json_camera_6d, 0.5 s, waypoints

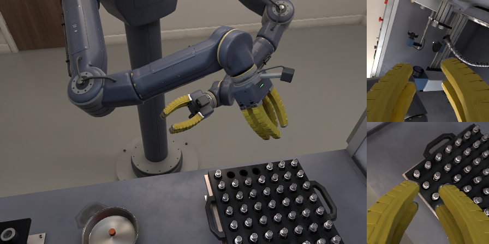R 232 22 725, 53 80 28, -57 58 -57, 24. L -49 0 924, -80 43 -41, 52 84 -15, 36. Camera 806, 0 -70 -71
{"right": {"position": [0.232, 0.022, 0.725], "rotation": [0.625, -0.141, -0.767, -0.574, 0.583, -0.575], "gripper": 0.024}, "left": {"position": [-0.049, 0.000, 0.924], "rotation": [-0.277, 0.335, 0.901, 0.525, 0.838, -0.150], "gripper": 0.036}}

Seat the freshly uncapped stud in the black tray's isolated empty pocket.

{"done": true}
